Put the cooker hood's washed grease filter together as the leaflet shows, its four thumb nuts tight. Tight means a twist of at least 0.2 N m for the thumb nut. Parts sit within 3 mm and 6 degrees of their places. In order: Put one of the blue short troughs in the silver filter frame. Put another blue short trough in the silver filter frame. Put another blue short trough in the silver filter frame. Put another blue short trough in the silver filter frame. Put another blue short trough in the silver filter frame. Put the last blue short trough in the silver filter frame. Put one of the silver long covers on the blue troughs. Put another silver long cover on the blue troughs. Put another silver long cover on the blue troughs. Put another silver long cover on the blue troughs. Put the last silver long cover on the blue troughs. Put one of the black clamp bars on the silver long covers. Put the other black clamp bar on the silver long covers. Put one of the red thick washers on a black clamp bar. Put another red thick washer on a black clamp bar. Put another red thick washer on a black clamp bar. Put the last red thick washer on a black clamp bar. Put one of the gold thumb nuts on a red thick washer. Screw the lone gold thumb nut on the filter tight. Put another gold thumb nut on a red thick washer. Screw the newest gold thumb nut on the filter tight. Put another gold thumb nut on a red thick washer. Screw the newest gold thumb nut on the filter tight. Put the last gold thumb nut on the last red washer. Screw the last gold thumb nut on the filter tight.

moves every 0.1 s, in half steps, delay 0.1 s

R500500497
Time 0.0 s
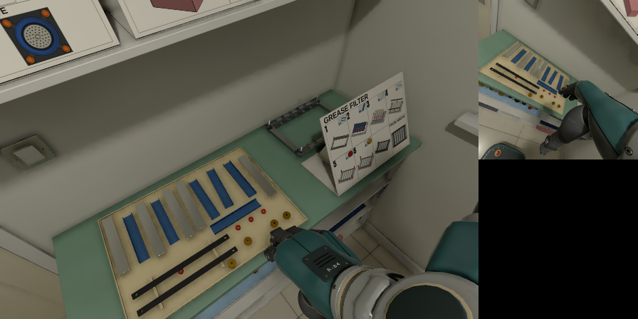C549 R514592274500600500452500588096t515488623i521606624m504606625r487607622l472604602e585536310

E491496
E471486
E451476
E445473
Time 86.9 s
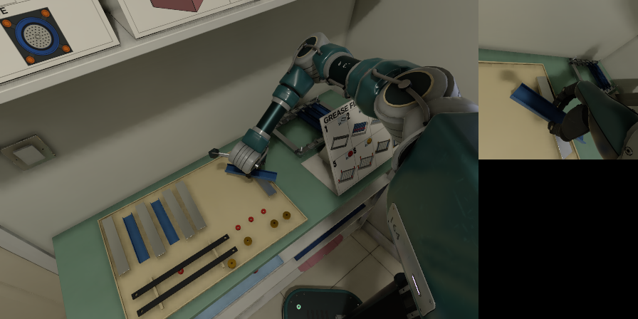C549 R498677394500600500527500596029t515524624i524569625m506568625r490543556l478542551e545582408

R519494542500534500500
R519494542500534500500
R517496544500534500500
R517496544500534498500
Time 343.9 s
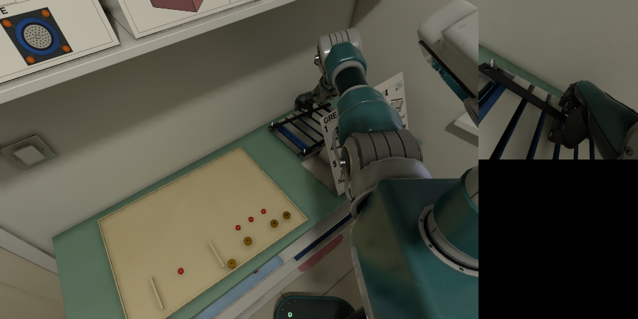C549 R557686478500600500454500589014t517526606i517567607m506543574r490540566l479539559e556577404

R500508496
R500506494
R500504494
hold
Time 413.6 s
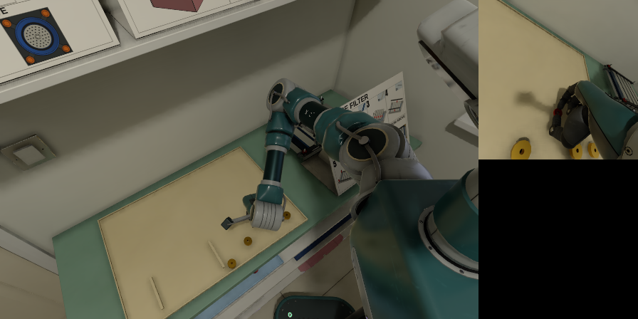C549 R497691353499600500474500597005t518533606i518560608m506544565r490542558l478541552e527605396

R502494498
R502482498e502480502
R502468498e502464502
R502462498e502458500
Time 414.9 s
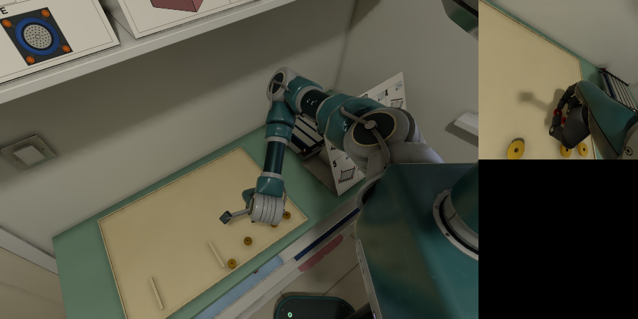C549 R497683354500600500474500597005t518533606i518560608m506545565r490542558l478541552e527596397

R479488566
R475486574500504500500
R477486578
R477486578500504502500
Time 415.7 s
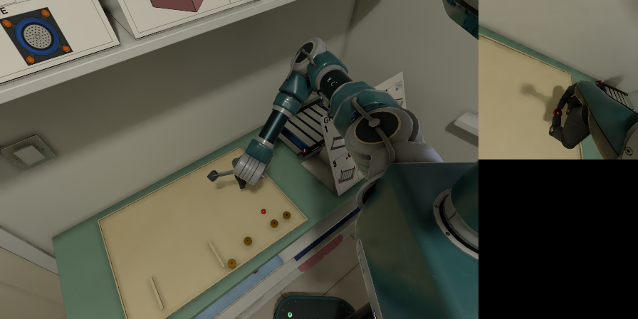C549 R488679384500600500480500598005t518533606i518560608m506545565r490542558l478541552e543582403

R477486578
R475486576500504500500
R477488572
R483490556502502502500
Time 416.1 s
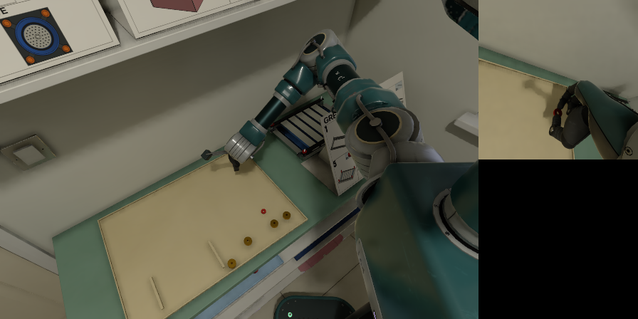C549 R483676402500600499482501598005t518533606i518560608m506545565r490542558l478541552e548579404

R491492534502502502500
R496496514
R500498502
hold
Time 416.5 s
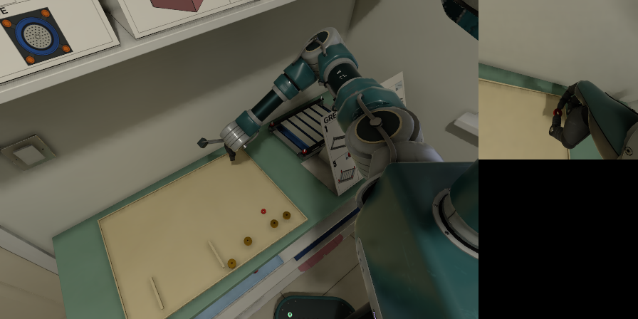C549 R480675411500600500483500599005t518533606i518560608m506545565r490542558l478541552e549578404

hold
Rt499503499i501495498
hold
B495496500
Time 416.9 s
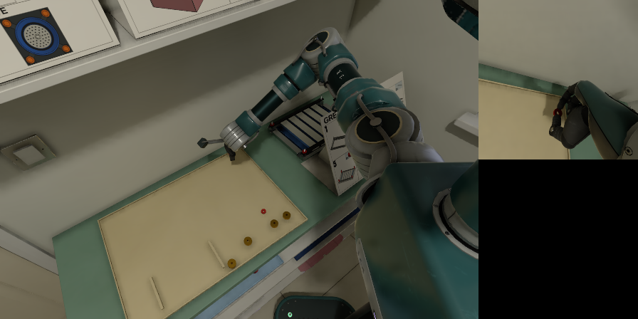C549 R480675410500600500483500599005t518533606i519560608m506545565r490542558l478541552e549578404

B486490500
B475482500
B465475499
B457468499
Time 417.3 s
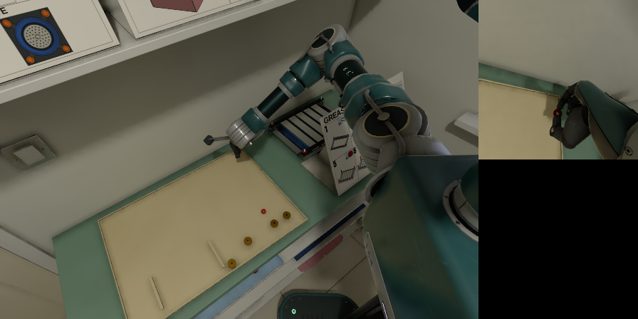C549 R486675415500600500483500599005t517532607i519559608m506545565r490542558l478541552e554578408

B452464500
B449462500
B448462500
B448462500
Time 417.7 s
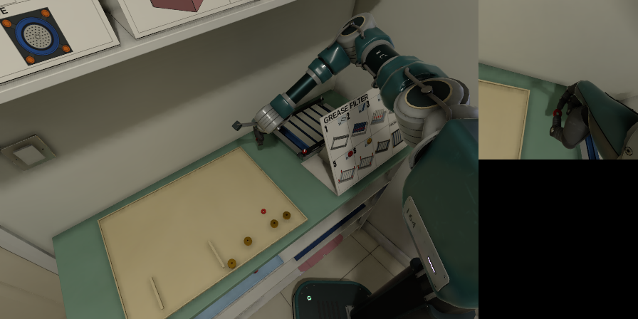C549 R508675430500600500483500599005t517532607i519559608m506545565r490542558l478541552e575578422

B451464500
B456468500
B463473500
B471478500
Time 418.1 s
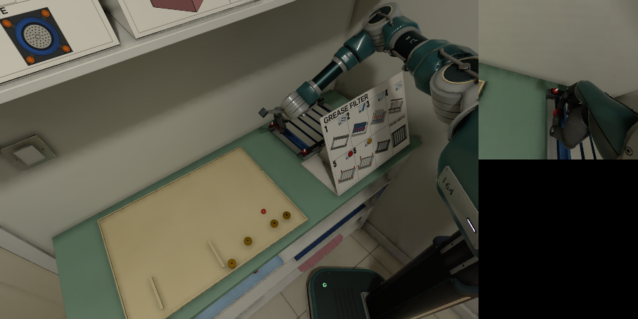C549 R529675445500600500483500599005t517532607i519559608m506545565r490542558l478541552e596578436

B480485500
B490493500
hold
hold
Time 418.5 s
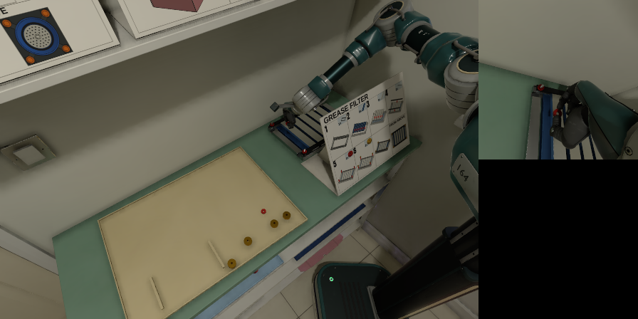C549 R537675450499600500483500599005t517532607i519559608m506545565r490542558l478541552e606578443

hold
hold
hold
hold
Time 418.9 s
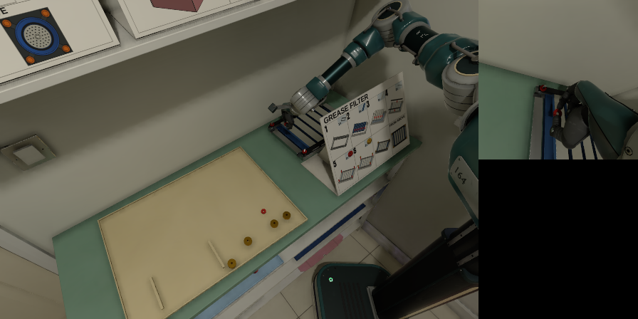C549 R536675449500600500483500599005t517532607i519559608m506545565r490542558l478541552e605578443

hold
hold
R510500512t501503498i500496498
R523500530
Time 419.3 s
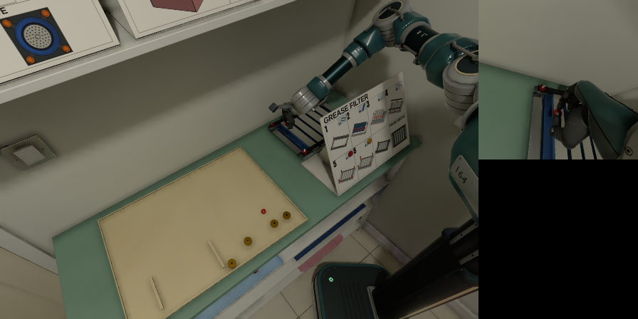C549 R536675449500600500483500599005t517532607i519559608m506545565r490542558l478541552e605578443

R537502551
R545502565
R549502573
R549500573
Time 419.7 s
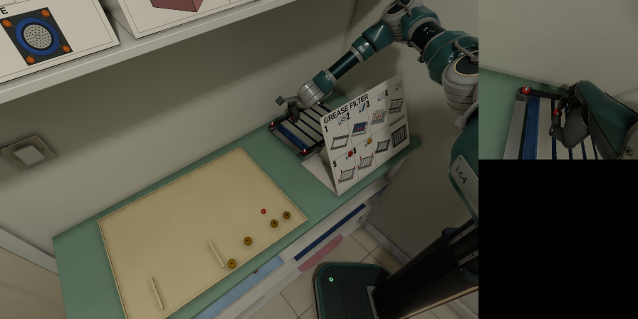C549 R544676462500600500483500599005t518532607i518559608m506545565r490542558l478541552e611575443

R549502571
R551502567
R553502567
R557500567
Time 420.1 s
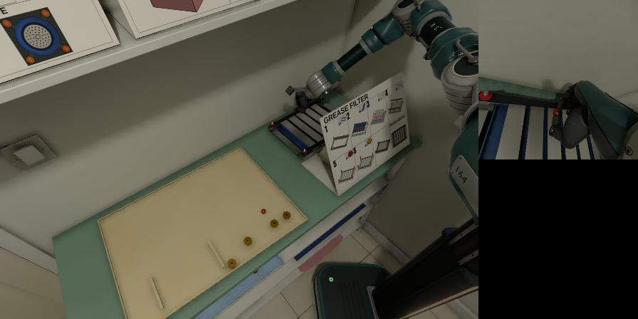C549 R554677477500600500483500599005t518532607i518559608m506545565r490542558l478541552e617570443

R559500565
R563502563
R565504561
R567502561e512498498
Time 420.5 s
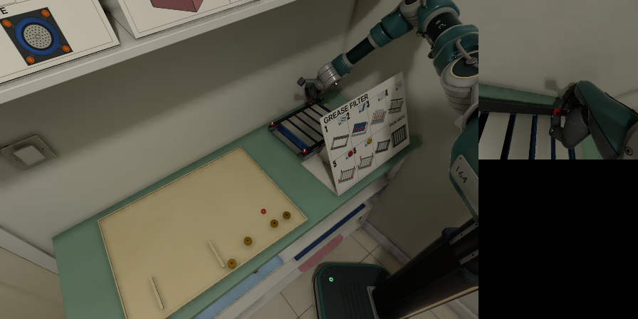C549 R567678491500600500483500599005t518532607i518559608m506545565r490542558l478541552e621567442

R567500559
R563498555
R549498541
R530500523
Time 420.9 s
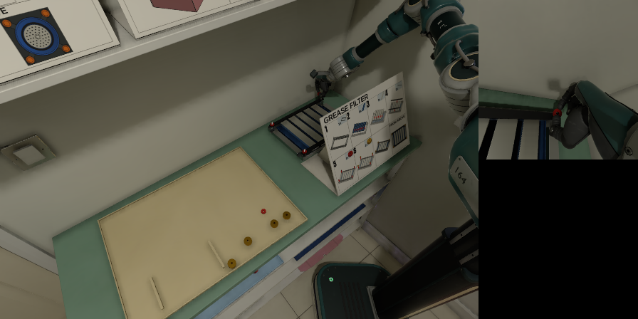C549 R581678504500600500483500599005t518532607i518559608m506545565r490542558l478541552e624566442

R512500510
hold
hold
hold
hold
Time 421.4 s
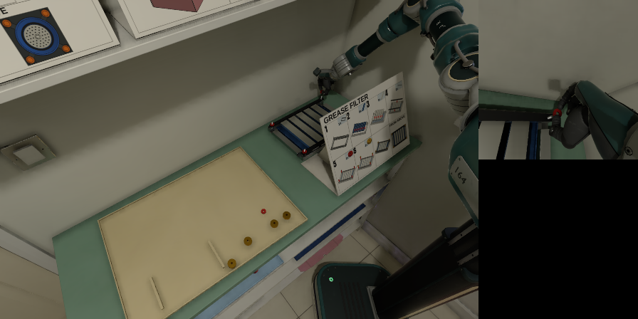C549 R583678506500600500483500599005t518532607i518559608m506545565r490542558l478541552e623566442

hold
R502500494
hold
hold
hold
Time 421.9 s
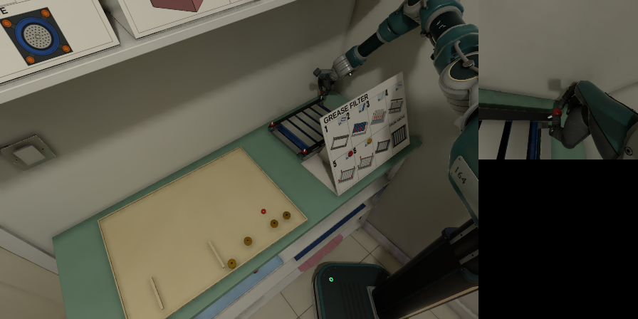C549 R584678506500600500483500599005t518532607i518559608m506545565r490542558l478541552e623566442

R500504498
R502508498
R502512496
R502512498
R502510498
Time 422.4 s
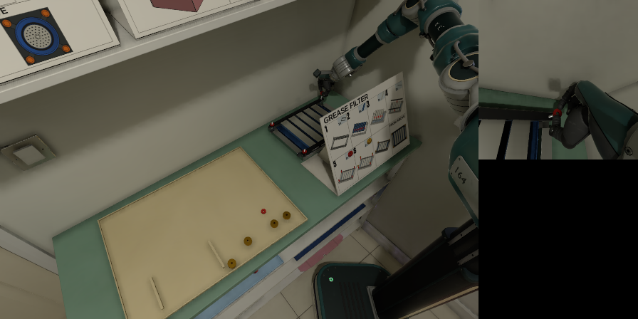C549 R584680506500600500483500599005t518532607i518559608m506545565r490542558l478541552e622567442

R502508498
R502506496
hold
hold
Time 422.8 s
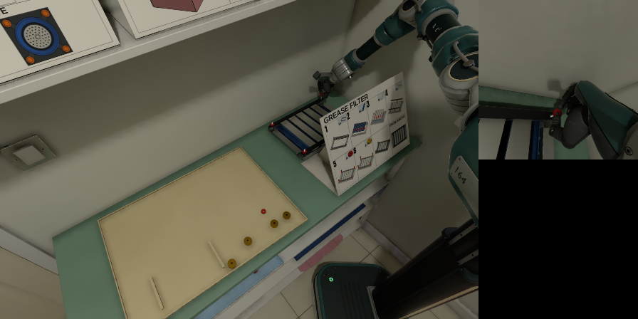C549 R584682506500600500483500599005t518532607i518559608m506545565r490542558l478541552e621568442

hold
R502500498
R502502498
R500504496
R500506496
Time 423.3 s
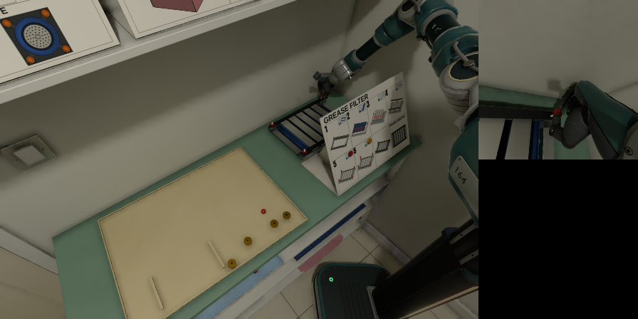C549 R584683506500600500483500599005t518532607i518559608m506545565r490542558l478541552e621569442

R502506496
R502504496
R502504496
R502506498
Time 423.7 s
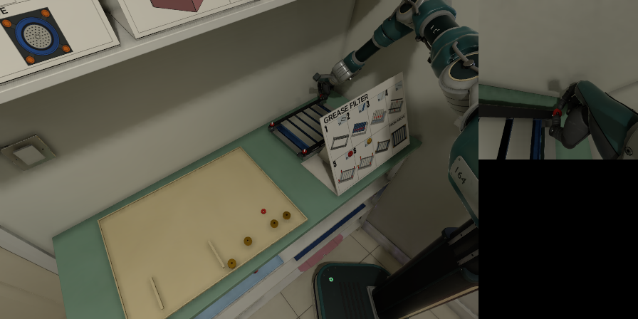C549 R584684506500600500483500599005t518532607i518559608m506545565r490542558l478541552e620569442

hold
hold
hold
hold
R502502496
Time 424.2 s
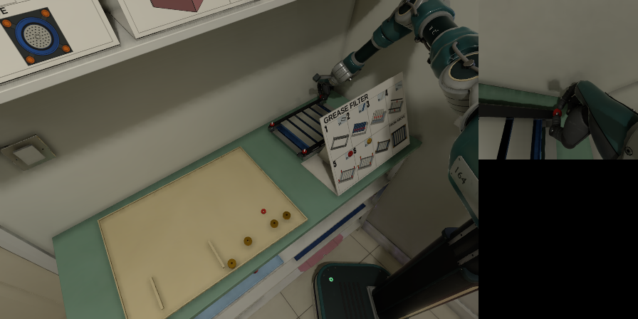C549 R584685506500600500483500599005t518532607i518559608m506545565r490542558l478541552e620570443

R502504496
R502506496
R500506496
R500506498
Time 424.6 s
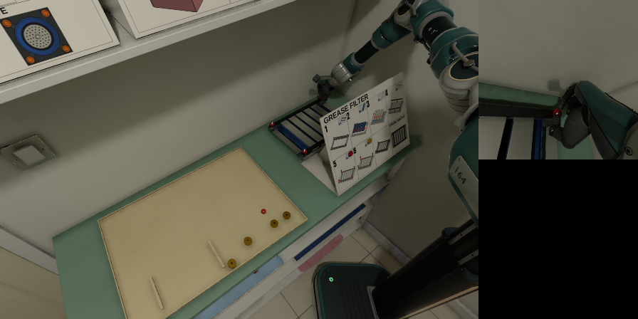C549 R584686506500600500483500599005t518532607i518559608m506545565r490542558l478541552e619571443

hold
hold
R502498496
Rt499504498
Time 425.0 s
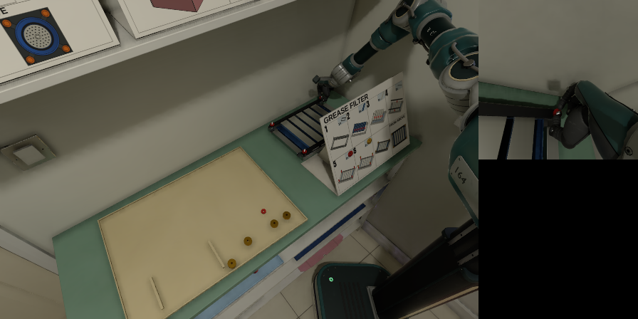C549 R584687506500600500483500599005t518532607i518559608m506545565r490542558l478541552e618571443

hold
Rt499502499i500498499
Rt501500500i500499500
Rt501499500i500501500
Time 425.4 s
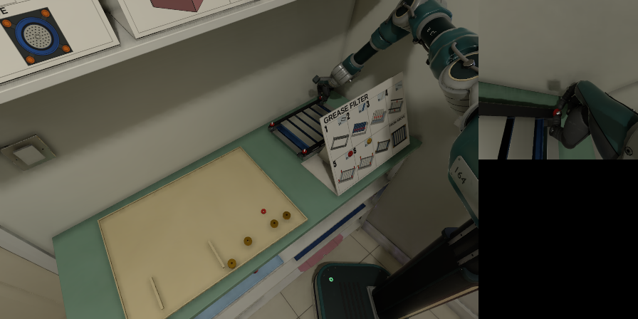C549 R584687506500600500483500599005t518532607i518560608m506545565r490542558l478541552e618571443

Rt501498500i500502500
Rt500497500i500503500
Rt499497500i499505500m500499504r500500502l500500502
Rm500500506l500499503
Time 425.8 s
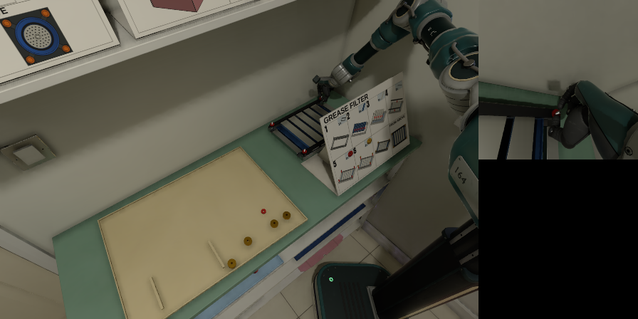C549 R584687506500600500483500599007t519530607i518561608m506545565r490542558l478541552e618571443

Rm500500506r500499506
Rm500500505l501498504
R500498496m500499504r499500503
Rm500500502r500500502l501499503
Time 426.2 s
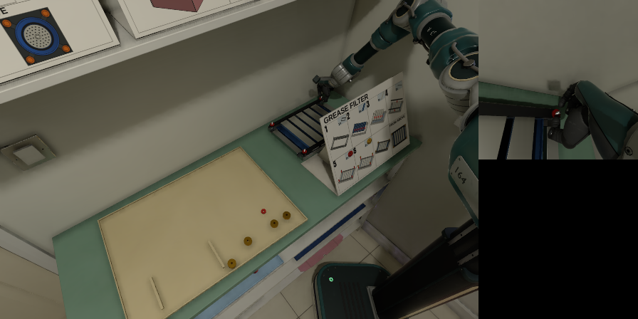C549 R584687506500600500483500599011t518528607i517565608m506544571r490541563l478540555e618571443

R500498498m500500502r500500502l500500502
R500498498
Rm500500501r500499501l500500501
Rr500499501l500500501
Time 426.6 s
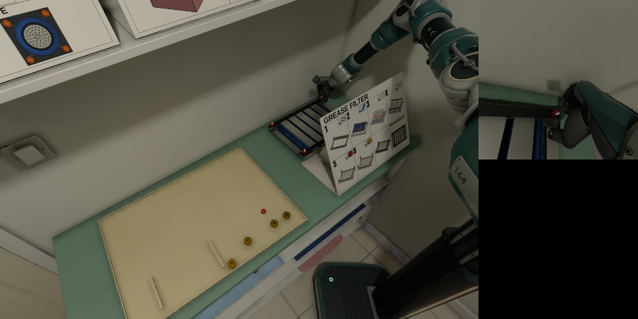C549 R584687506500600500483500599011t518528607i517566608m506543574r490541565l479539559e618571443

R502494496
R502488496
R502480496
R500472496
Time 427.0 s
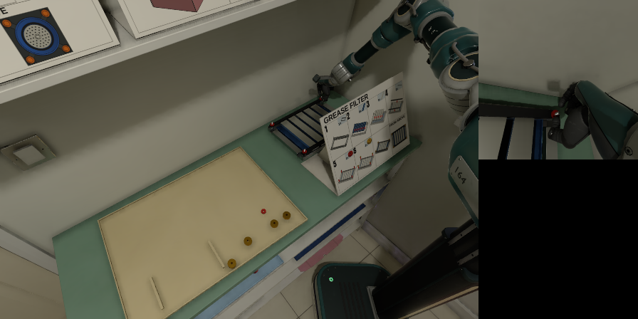C549 R584685506500600500483500599011t518528607i517566608m506543574r490540566l479539559e619570443

R500468492
R498468486
R498472484
R500482488
